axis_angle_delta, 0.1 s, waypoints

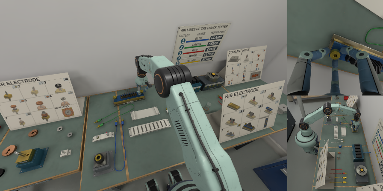R 638 7 63, 2 2 -100, 17 99 3, 34, tips 0 -25 146, 22 12 147, -22 13 147. Base. Camera 51 184 650, 66 -22 -72, -32 -95 0

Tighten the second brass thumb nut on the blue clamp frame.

position: -0.1 0.0 0.0; rotation: -0.03 -0.03 1.00 41.2; gripper: 3.3; thumb: 0.0 0.1 0.0; index: 0.0 0.0 0.0; middle: 0.1 -0.1 0.0
base: -0.1 0.0 0.0
